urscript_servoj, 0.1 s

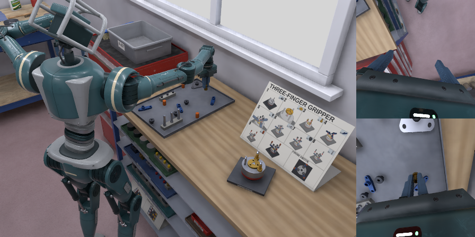R joints 82 31 -83 33 -96 86 -52, 623 -387 81, 0 0 -100, 80 -60 0, 11. L joints 118 64 -90 125 -65 103 -92, 331 249 286, 0 0 -100, -42 91 0, 110. Torso joints 471. Base. Camera -896 -809 1023, 75 29 -60, 36 -93 -1
servoj([1.4373, 0.5463, -1.4532, 0.5684, -1.6691, 1.4968, -0.9136]) # right
rq_move(230) # right
servoj([2.0522, 1.1253, -1.5648, 2.1820, -1.1432, 1.8031, -1.5980]) # left
rq_move(0) # left
set_torso([0.471])
set_base([0.000, 0.000, 0.0000])

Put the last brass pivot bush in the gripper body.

servoj([1.5023, 0.6128, -1.4492, 0.6832, -1.6654, 1.5767, -0.8650]) # right
rq_move(255) # right
servoj([2.0528, 1.1249, -1.5645, 2.1828, -1.1426, 1.8032, -1.5967]) # left
set_base([0.000, 0.000, 0.0003])
